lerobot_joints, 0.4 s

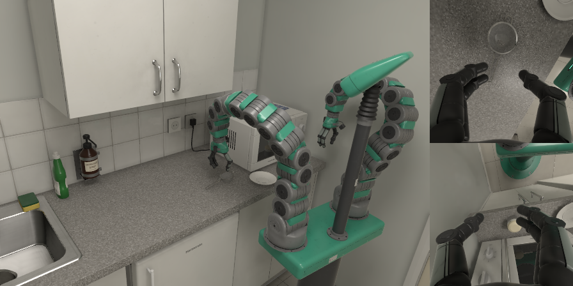R joints 10 -8 5 30 -10 28 -94, 290 -271 202, 0 1 -100, 0 100 1, 56, tips 0 -39 146, 12 34 147, -12 34 147. L joints 2 1 16 26 -25 24 27, 469 278 113, 3 -14 -99, -92 -39 3, 53, tips 0 39 146, 12 -31 147, -12 -31 147. Camera -706 1106 870, 76 -51 -40, -54 -84 5
{"right_j1.pos": 9.6, "right_j2.pos": -7.6, "right_j3.pos": 5.5, "right_j4.pos": 29.8, "right_j5.pos": -9.7, "right_j6.pos": 28.0, "right_j7.pos": -94.3, "right_grip.pos": 45, "right_thumb_x.pos": 0.0, "right_thumb_y.pos": -39.4, "right_thumb_z.pos": 145.9, "right_index_x.pos": 11.5, "right_index_y.pos": 34.1, "right_index_z.pos": 146.9, "right_middle_x.pos": -11.5, "right_middle_y.pos": 34.1, "right_middle_z.pos": 146.9, "left_j1.pos": 2.1, "left_j2.pos": 1.2, "left_j3.pos": 15.8, "left_j4.pos": 26.3, "left_j5.pos": -24.7, "left_j6.pos": 23.6, "left_j7.pos": 26.7, "left_grip.pos": 42, "left_thumb_x.pos": 0.0, "left_thumb_y.pos": 39.4, "left_thumb_z.pos": 146.0, "left_index_x.pos": 11.5, "left_index_y.pos": -30.7, "left_index_z.pos": 147.0, "left_middle_x.pos": -11.5, "left_middle_y.pos": -30.7, "left_middle_z.pos": 147.0}

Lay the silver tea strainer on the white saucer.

{"right_j1.pos": 16.0, "right_j2.pos": -8.1, "right_j3.pos": 7.9, "right_j4.pos": 31.0, "right_j5.pos": -14.5, "right_j6.pos": 27.1, "right_j7.pos": -97.1, "right_grip.pos": 40, "right_thumb_x.pos": 0.0, "right_thumb_y.pos": -34.6, "right_thumb_z.pos": 145.7, "right_index_x.pos": 11.5, "right_index_y.pos": 33.0, "right_index_z.pos": 146.9, "right_middle_x.pos": -11.5, "right_middle_y.pos": 33.0, "right_middle_z.pos": 146.9, "left_j1.pos": 2.6, "left_j2.pos": 2.3, "left_j3.pos": 21.4, "left_j4.pos": 25.9, "left_j5.pos": -31.6, "left_j6.pos": 23.6, "left_j7.pos": 10.4, "left_grip.pos": 28, "left_thumb_x.pos": 0.0, "left_thumb_y.pos": 30.4, "left_thumb_z.pos": 145.9, "left_index_x.pos": 11.5, "left_index_y.pos": -27.7, "left_index_z.pos": 147.0, "left_middle_x.pos": -11.5, "left_middle_y.pos": -27.7, "left_middle_z.pos": 147.0}
